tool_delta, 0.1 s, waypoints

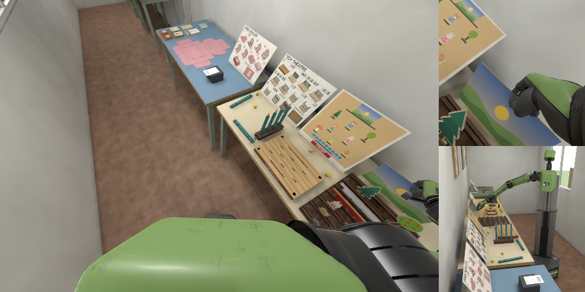R 806 626 146, 33 94 12, 68 -32 66, 0, tips 20 59 115, 21 70 126, 3 65 128, -9 33 67. Base. Camera 1604, 0 86 51, 100 0 0

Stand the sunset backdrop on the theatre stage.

R515508496499493500501t500514490i500487497m501491497r500500500 B500500500
